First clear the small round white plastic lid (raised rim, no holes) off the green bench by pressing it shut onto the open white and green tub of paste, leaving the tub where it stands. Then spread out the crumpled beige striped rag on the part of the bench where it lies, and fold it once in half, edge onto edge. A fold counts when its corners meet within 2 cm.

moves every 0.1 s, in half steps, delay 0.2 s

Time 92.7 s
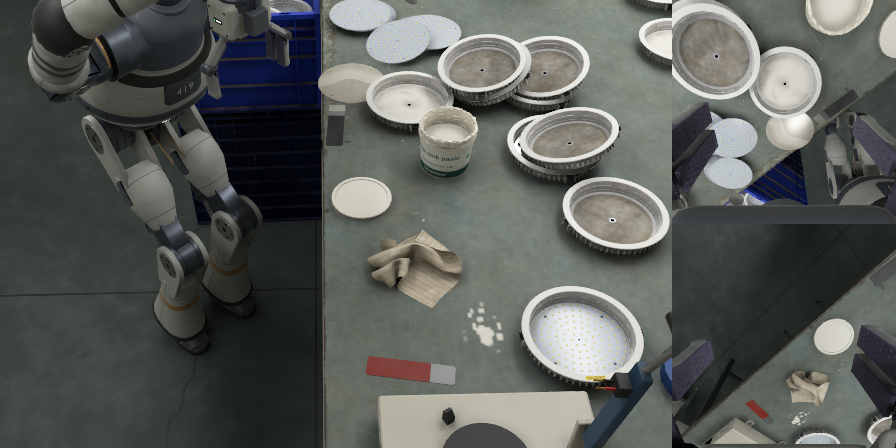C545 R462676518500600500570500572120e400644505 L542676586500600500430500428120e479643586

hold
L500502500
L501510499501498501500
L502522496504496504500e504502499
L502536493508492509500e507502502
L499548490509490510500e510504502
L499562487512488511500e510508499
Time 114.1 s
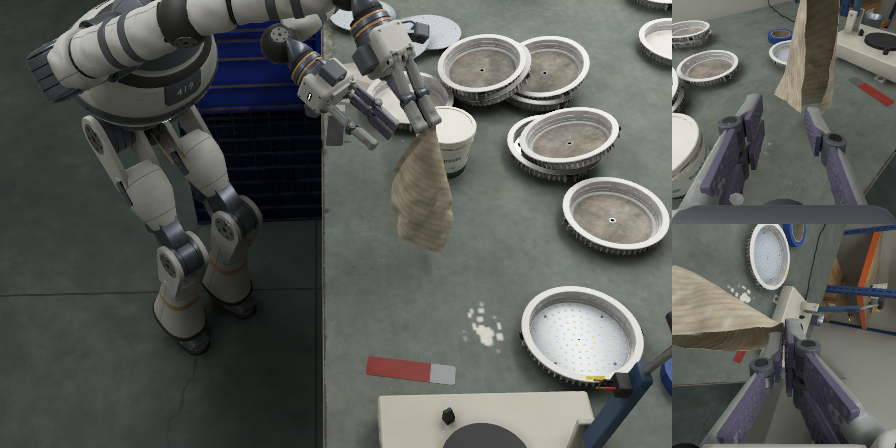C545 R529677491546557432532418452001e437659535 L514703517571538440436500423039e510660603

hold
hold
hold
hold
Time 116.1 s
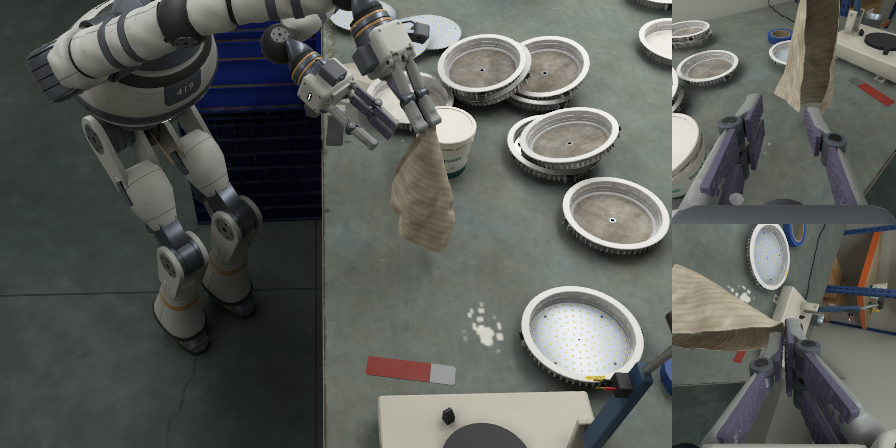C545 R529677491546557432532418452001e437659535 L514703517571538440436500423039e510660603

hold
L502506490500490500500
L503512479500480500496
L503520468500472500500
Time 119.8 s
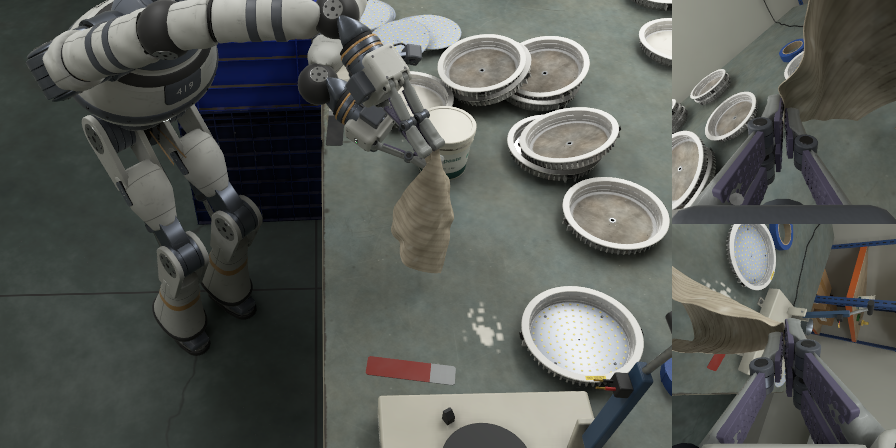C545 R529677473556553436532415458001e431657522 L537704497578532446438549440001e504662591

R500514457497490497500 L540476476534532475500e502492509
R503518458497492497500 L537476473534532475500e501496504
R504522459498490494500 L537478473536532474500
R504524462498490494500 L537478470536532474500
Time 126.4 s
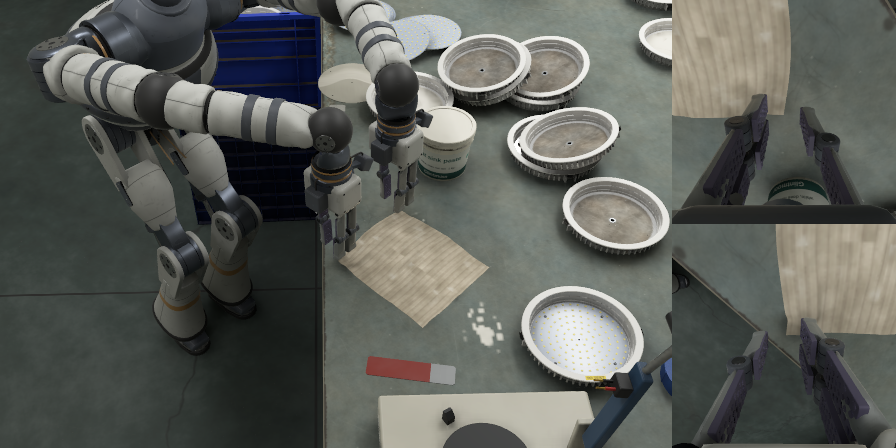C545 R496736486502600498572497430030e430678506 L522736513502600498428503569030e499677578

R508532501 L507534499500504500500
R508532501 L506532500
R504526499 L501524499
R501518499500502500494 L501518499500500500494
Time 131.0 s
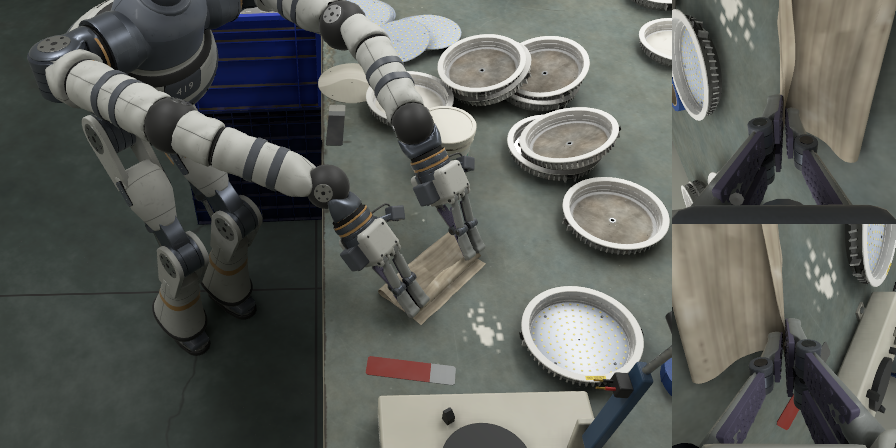C545 R527742455559568456546427449002e432691506 L553741485543572446446569549002e500689577

hold
R500500500
R500500500501500499507 L501498499500498500507
R500496497 L503496497
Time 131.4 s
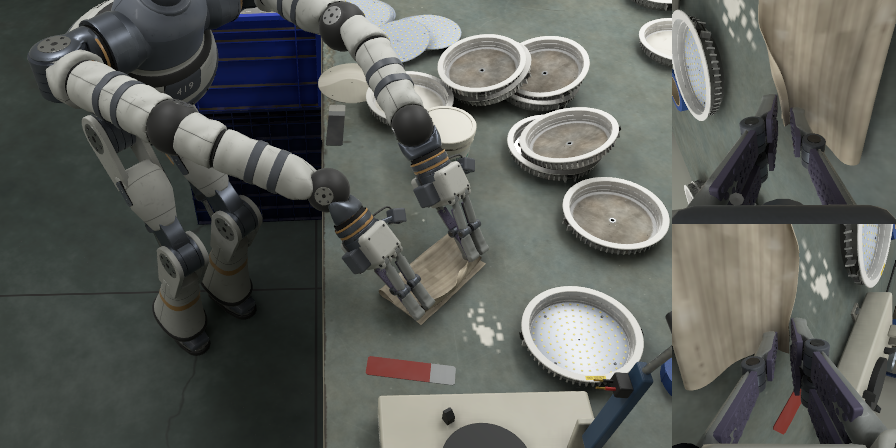C545 R527742455559567455545427450012e432691506 L553741485543572446446569549012e500689577

R502494496500500500510 L503494497500500500510
R506486495 L506486495
R504480496500500500506 L506478495500500500505
R500466497 L503468497
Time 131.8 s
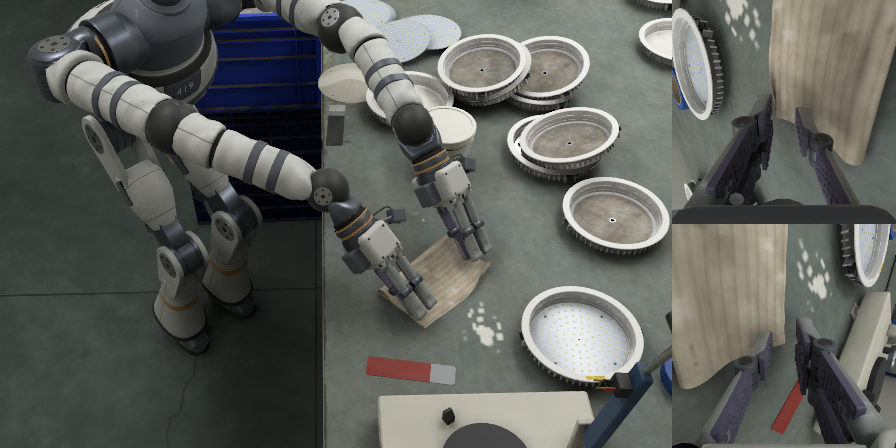C545 R528740454560567456545426449029e432692507 L554740484543572446446569548029e498690575

R497456503500500500505 L500456503499500499505
R488444508 L492444512
R478434514500500500510e467420478 L486434523500500500511e534426545
R465424520e450404477 L478424535
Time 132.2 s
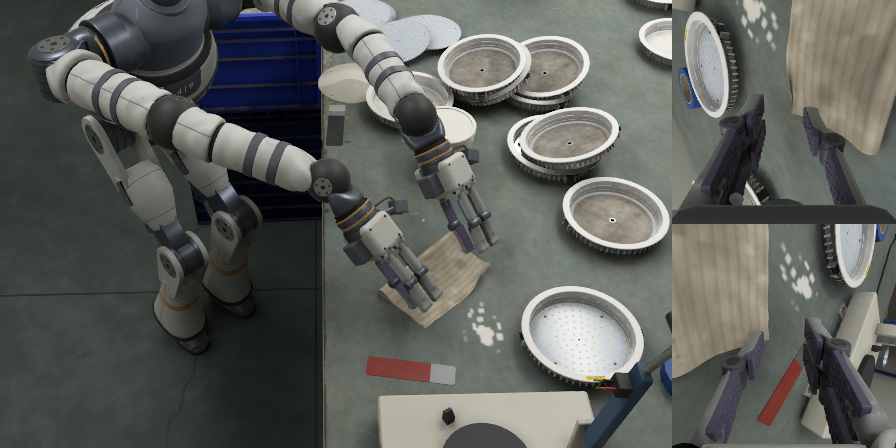C545 R528733454560567456545426449040e430686505 L554732484544572445446569548039e500684577

R453420525500500500513e443400481 L472418546501500501513
R447416528e439408485 L470418551
R444422531503500503509 L468424555501500501509
R454424527501500501500 L474424547
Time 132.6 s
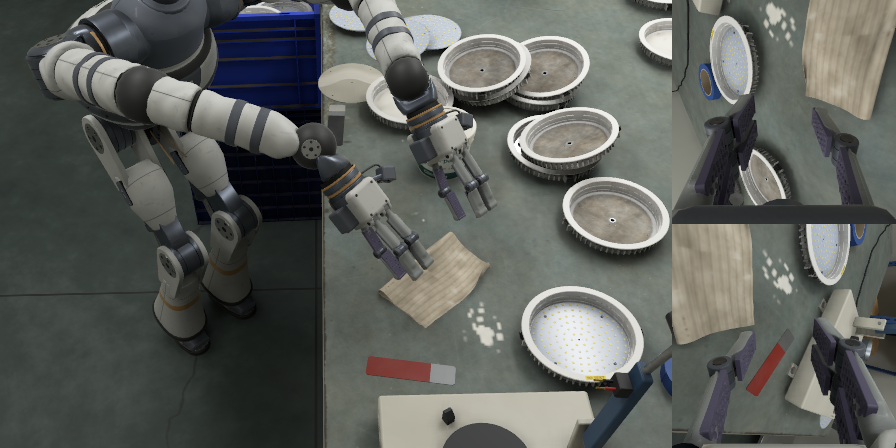C545 R520717459560566455544426450063e419666501 L549717492544572446446569548062e505666589

R463448522 L479448537
R480472510 L489472518
L495490507
hold
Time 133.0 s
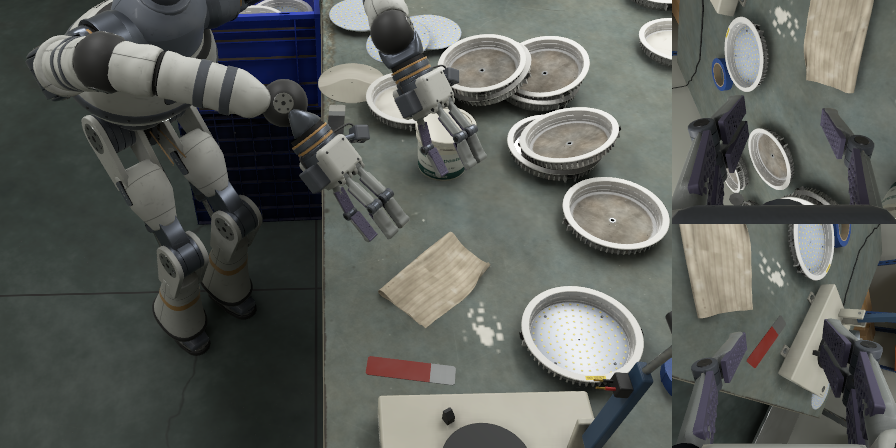C545 R511704464560566455544426450070e411655501 L544704501544571446446570548070e505656598

hold
hold
hold
hold
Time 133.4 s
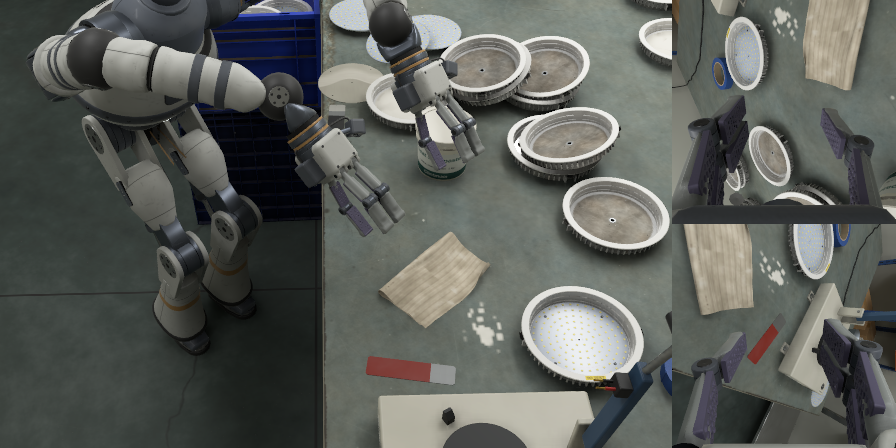C545 R511703464560567455545426449070e411655501 L544703501544572446446569548070e505656598

hold
hold
hold
hold
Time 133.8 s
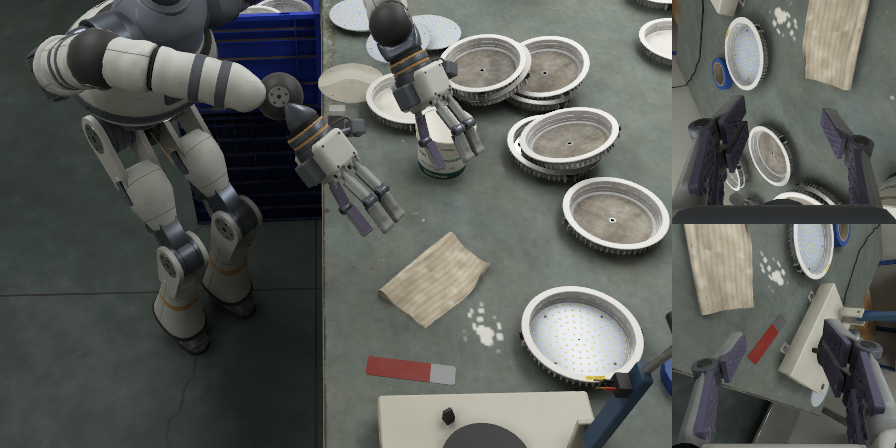C545 R511703464559567455545426449070e411655501 L544703501544572446446569548070e505656598

hold
hold
hold
hold
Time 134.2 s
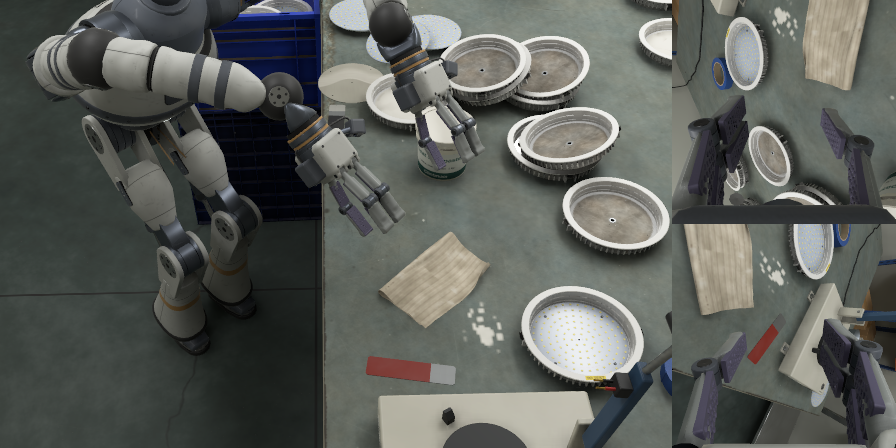C545 R511703464559567455545426449070e411655501 L544703501544572446446569548070e505656598

done
